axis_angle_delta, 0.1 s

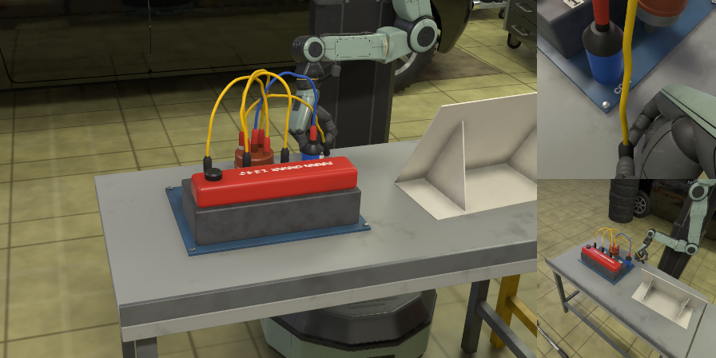R 227 -170 33, 9 56 -83, 38 -79 -49, 4, tips 21 38 128, 24 70 130, 8 52 83, -13 48 74. Base. Camera 1908 -668 843, -87 18 -46, 19 98 2

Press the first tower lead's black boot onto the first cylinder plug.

position: 0.8 0.1 3.1; rotation: 0.34 -0.86 -0.37 5.3; gripper: 0.0; thumb: 0.2 1.4 -0.6; index: 0.2 -1.2 -0.6; middle: 0.0 0.0 -0.4; ring: 0.0 0.1 -0.3
base: 0.0 0.0 0.0
